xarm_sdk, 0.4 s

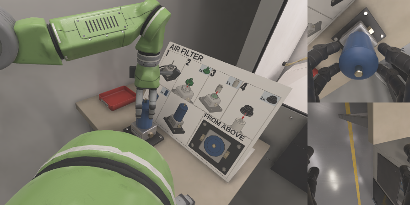R 442 -117 998, 34 8 -94, 92 21 34, 126, tips 18 -74 147, 18 74 147, -18 74 147, -18 -74 147. L 551 216 1005, 0 0 -100, -41 -91 0, 54, tips 18 35 147, 18 -35 147, -18 -35 146, -18 35 147. Base. Camera 360 -178 1338, 40 71 -58, 90 -43 8
right.set_servo_cartesian([441.7, -117.3, 997.6, 159.9, 0.0, 102.8])
right.set_gripper_position(850)
right.move_thumb(18.4, -73.9, 146.7)
right.move_index(18.4, 73.7, 146.7)
right.move_middle(-18.4, 73.7, 146.7)
right.move_ring(-18.4, -73.7, 146.7)
left.set_servo_cartesian([550.6, 215.9, 1005.4, 180.0, 0.1, -24.4])
left.set_gripper_position(363)
left.move_thumb(18.5, 34.9, 146.6)
left.move_index(18.4, -34.9, 146.7)
left.move_middle(-18.4, -35.1, 146.5)
left.move_ring(-18.4, 35.2, 146.8)
base.move(0.0, 0.0, 0.0)

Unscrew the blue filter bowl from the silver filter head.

right.set_servo_cartesian([441.7, -117.3, 997.5, 159.9, 0.0, 102.8])
right.move_thumb(18.4, -73.8, 146.7)
right.move_index(18.4, 73.6, 146.7)
right.move_middle(-18.4, 73.6, 146.7)
right.move_ring(-18.4, -73.6, 146.7)
left.set_servo_cartesian([551.5, 216.0, 1005.7, 179.9, 0.1, -22.3])
left.set_gripper_position(240)
left.move_thumb(18.5, 27.9, 146.6)
left.move_index(18.4, -28.1, 146.7)
left.move_middle(-18.4, -28.3, 146.5)
left.move_ring(-18.4, 28.4, 146.8)
base.move(-0.1, -0.1, 0.0)
